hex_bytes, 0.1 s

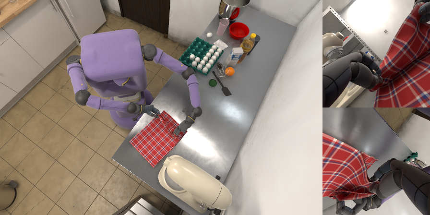R -4 1169 422, 87 16 -47, 30 57 77, 0, tips 17 27 105, 26 40 107, 7 40 107. L 121 1204 306, -37 82 -43, 55 57 61, 0, tips 16 -31 106, 26 -45 106, 7 -45 106. Camera 2161, 1 92 38, 100 -1 0

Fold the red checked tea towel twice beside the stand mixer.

8028037FC800800800FFF800800800800800800800800800800801800800800800FFF800800800800800800800800800
